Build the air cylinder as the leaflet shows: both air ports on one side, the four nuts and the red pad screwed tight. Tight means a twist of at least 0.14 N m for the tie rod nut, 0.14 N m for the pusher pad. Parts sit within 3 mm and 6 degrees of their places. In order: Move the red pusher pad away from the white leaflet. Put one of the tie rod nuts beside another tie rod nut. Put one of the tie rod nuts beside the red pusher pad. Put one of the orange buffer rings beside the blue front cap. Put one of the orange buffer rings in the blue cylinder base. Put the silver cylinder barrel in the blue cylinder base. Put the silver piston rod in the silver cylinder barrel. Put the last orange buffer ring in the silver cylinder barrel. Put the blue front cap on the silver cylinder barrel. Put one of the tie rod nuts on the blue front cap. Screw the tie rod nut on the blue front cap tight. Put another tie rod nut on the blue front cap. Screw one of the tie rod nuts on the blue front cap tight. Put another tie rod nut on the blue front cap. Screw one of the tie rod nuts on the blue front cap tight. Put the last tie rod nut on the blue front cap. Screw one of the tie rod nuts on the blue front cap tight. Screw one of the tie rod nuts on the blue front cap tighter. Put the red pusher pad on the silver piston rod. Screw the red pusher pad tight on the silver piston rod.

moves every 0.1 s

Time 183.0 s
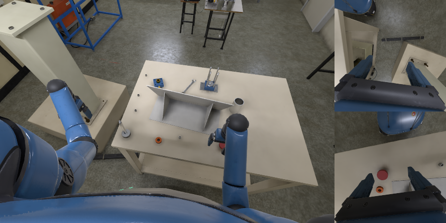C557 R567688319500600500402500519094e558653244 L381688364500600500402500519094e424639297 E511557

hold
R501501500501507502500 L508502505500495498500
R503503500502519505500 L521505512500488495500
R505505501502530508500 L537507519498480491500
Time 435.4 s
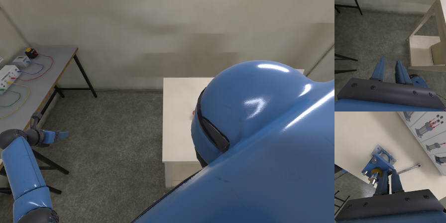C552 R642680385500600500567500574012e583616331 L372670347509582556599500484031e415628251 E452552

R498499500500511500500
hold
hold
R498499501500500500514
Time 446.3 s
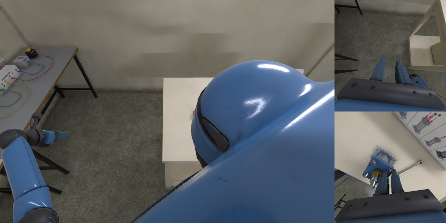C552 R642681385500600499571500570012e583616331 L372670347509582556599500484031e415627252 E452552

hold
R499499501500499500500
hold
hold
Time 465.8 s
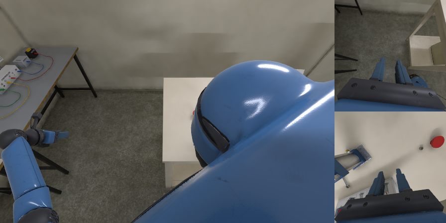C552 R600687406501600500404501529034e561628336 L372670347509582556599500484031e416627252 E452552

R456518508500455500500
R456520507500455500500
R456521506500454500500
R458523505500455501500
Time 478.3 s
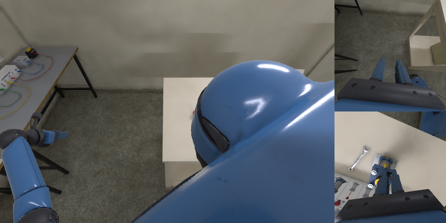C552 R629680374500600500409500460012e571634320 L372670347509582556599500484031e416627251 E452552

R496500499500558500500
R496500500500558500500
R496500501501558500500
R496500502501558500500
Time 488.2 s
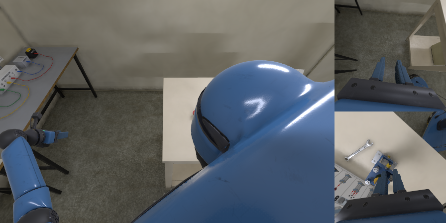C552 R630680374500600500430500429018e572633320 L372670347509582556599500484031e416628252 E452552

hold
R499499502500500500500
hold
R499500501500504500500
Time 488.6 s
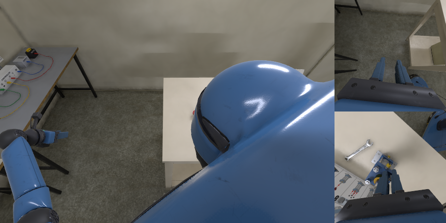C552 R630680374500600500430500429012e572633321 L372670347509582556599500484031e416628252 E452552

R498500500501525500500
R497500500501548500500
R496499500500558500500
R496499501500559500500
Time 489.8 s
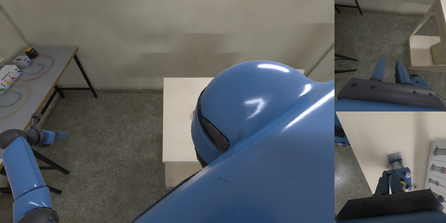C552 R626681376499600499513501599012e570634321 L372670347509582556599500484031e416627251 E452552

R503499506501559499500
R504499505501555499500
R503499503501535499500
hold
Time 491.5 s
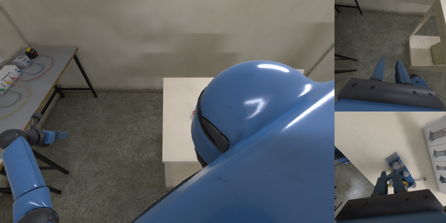C552 R623680378500600500539500592019e568636321 L372670347509582556599500484031e415627251 E452552

R498499487500442500500
R503500486500442500500
R506500487500442500500
R508501489500442500500
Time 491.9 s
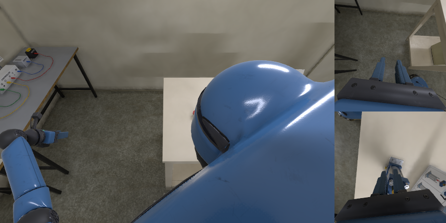C552 R623680373500600500452500588019e567638317 L372670347509582556599500484031e416627251 E452552

R510500491499442500500
R512500494499442500500
R513500497500442500500
R512499500500442500500
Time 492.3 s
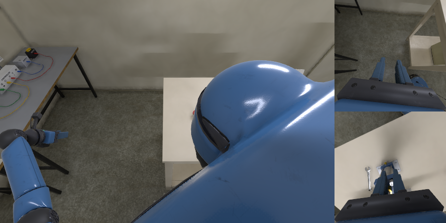C552 R628681369500600500400500507019e570637317 L372670347509582556599500484031e416627251 E452552

R511499504500442500500
R507500509500449500500
R500500512500461500500
R496499510500475499500
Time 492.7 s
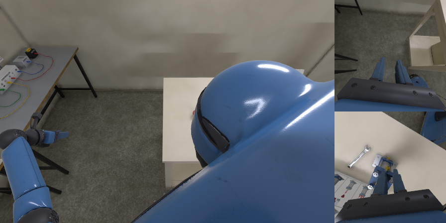C552 R631681373500600500423499436019e572634320 L372670347509582556599500484031e415627252 E452552

R497499506500489499500
hold
R499499502501500500500
hold
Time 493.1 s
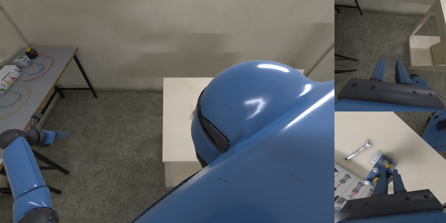C552 R630681374500600499430500429019e572634321 L372670347509582556599500484031e416628252 E452552

hold
R500500501500501500481
hold
hold
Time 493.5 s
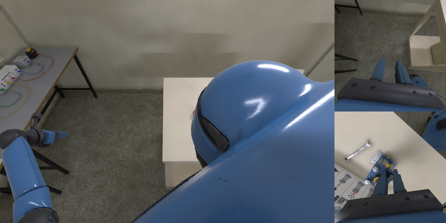C552 R630680374500600500430500429017e572634321 L372670347509582556599500484031e416627252 E452552

hold
hold
hold
R499500500500513500500
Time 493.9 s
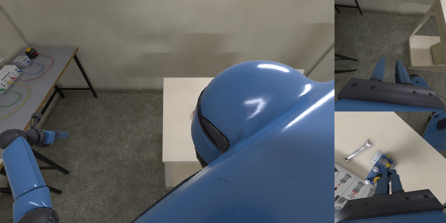C552 R630680374500600500428500431012e572634320 L372670347509582556599500484031e416628252 E452552

R498500499500537500500
R496500499501553500500
R496500500501558500500
R495500501500558500500
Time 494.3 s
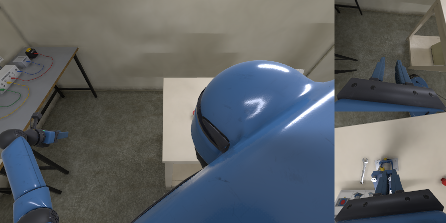C552 R629680373501600500400501492012e571635320 L372670347509582556599500484031e416628252 E452552

R496500502500558500500
R496500503501558501500
R497500504501558500500
R497500505500558500500
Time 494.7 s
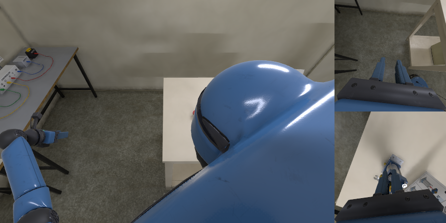C552 R627681374500600499440501580012e570635320 L372670347509582556599500484031e416628252 E452552

R498500505500558500500
R500500505501558500500
R500500506501558500500
R501500505500558500500
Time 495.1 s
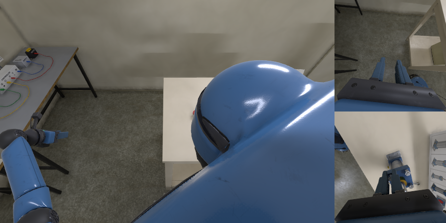C552 R626681376500600499525501597012e570635321 L372670347509582556599500484031e416628252 E452552

R502500505500558500500
R502500504500545500500
R502500502500521499500
hold
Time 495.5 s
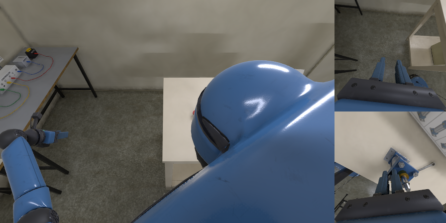C552 R627681377500600499570501571012e571633322 L372670347509582556599500484031e416627252 E452552

hold
R500499501501500500515
R500499501501500500506
hold
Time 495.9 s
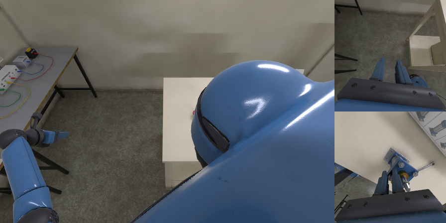C552 R627681377500600500571501571020e570634322 L372670347509582556599500484031e416628252 E452552

hold
R502500503501497499500
R496501505500487500500
R489501505500474500500
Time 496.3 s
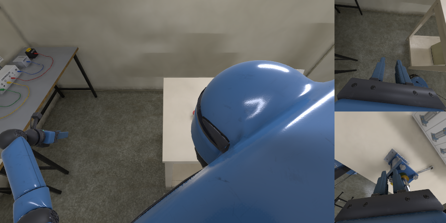C552 R625680378500600500560500580018e570634322 L372670347509582556599500484031e415627251 E452552

R488500499500458500500
R491500491500447500500
R496499488500443500500
R500499486500442500500
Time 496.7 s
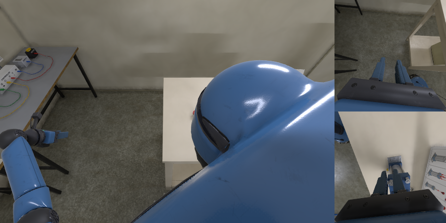C552 R622681375500600500495500600018e567637319 L372670347509582556599500484031e416627251 E452552

R505500487500442500500
R508501488499442500500
R510501490499442500500
R511500493500442500500
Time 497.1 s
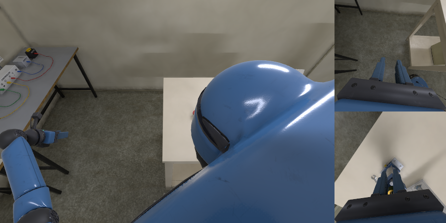C552 R625681370500600500413500549018e567638317 L372670347509582556599500484031e415627251 E452552

R512499496500442500500
R512499498500442500500
R512499502500442500500
R510499507500444500500
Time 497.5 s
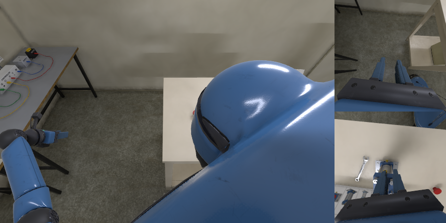C552 R631680370500600500407500463018e571635318 L372670347509582556599500484031e416628252 E452552

R503500511500455500500
R497500513500467499500
R496500508500482499500
R497499505
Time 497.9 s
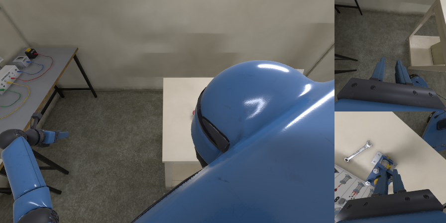C552 R630681374500600499430500429018e572633321 L372670347509582556599500484031e416628252 E452552

hold
hold
R500499502501500500482
hold
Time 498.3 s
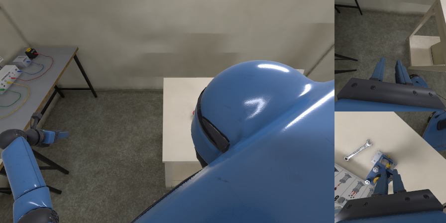C552 R630681374500600500430500429018e572634320 L372670347509582556599500484031e416628252 E452552

hold
hold
hold
hold
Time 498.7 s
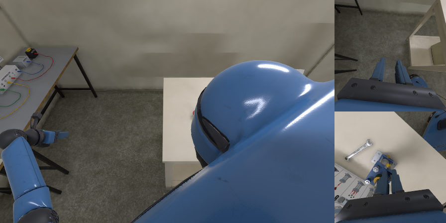C552 R630680374500600500430500428012e572634320 L372670347509582556599500484031e416628252 E452552

R500500501500505500500
R498500500500525500500
R497500500500547500500
R496500500500557500500
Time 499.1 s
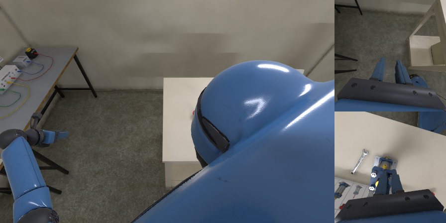C552 R629681373500600500409500458012e572634320 L372670347509582556599500484031e416627252 E452552

R496500501501559500500
R496500502501560500500
R496500503500560500500
R496500504500559500500
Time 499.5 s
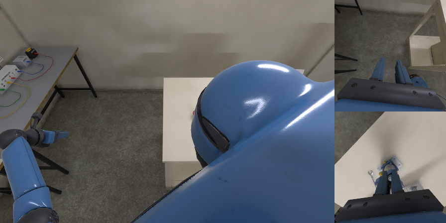C552 R627681374500600499417500555012e570635320 L372670347509582556599500484031e416628252 E452552

R497500504500559500500
R498500505501559500500
R499500505501559499500
R500500506500559499500
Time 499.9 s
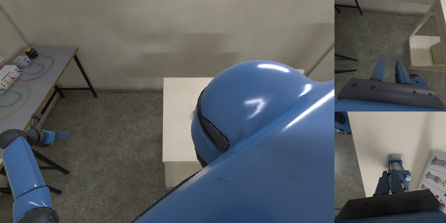C552 R626681375500600499491501600012e570635320 L372670347509582556599500484031e416627252 E452552

R501500506500559500500
R502500505501559500500
R503500505501555500500
R502500503501534500500
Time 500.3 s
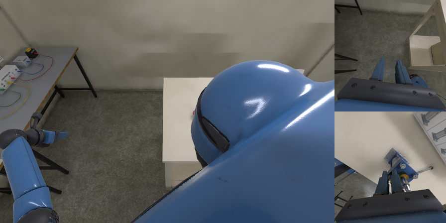C552 R627681377499600500568501574012e571634322 L372670347509582556599500484031e416627252 E452552

hold
R501500501500501499500
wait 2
R501500500500500500515
R501500500500500500506
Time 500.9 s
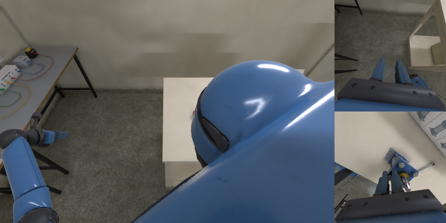C552 R627681377500600499570501571012e571633322 L372670347509582556599500484031e416628252 E452552

hold
hold
R501500502501497499500
R494501504500487500500
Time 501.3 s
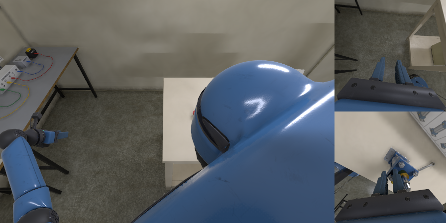C552 R627680377500600500569500572018e571634322 L372670347509582556599500484031e416628252 E452552

R488501505500474500500
R488500500500459500500
R491500492500448500500
R496499488500443500500
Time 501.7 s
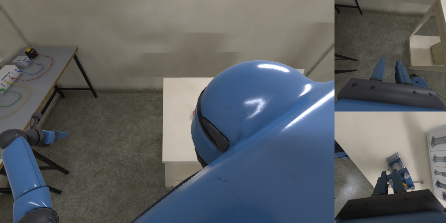C552 R622681377501600500518500598018e567636320 L372670347509582556599500484031e416627251 E452552

R500500486500442501500
R504500487500442501500
R508500488500442500500
R510500491500442500500
